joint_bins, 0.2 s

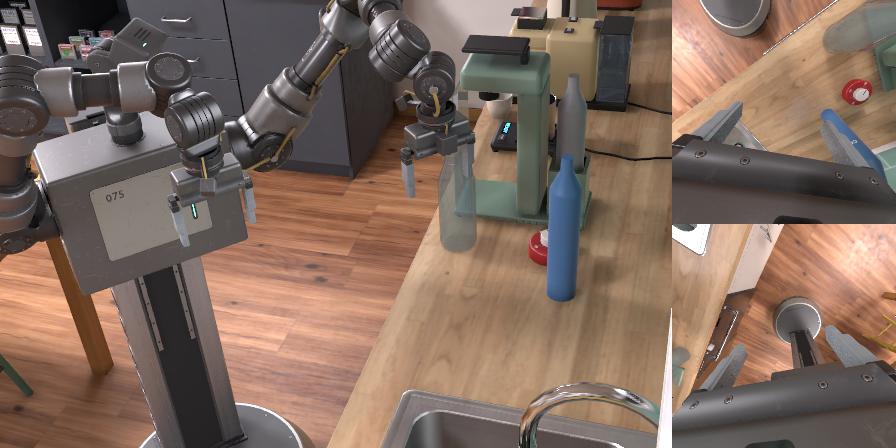R joints 151 -8 -106 89 -61 61 -166, 382 65 336, 0 0 -100, 0 -100 0, 110. L joints -11 140 16 103 -75 47 122, 410 482 294, 0 0 -100, 0 100 0, 110. Torso joints 713. Camera 1670 -209 1228, -76 29 -58, 42 90 -10

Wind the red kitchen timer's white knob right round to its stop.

128 128 127 129 130 128 129 255 128 127 129 128 127 128 128 255 113
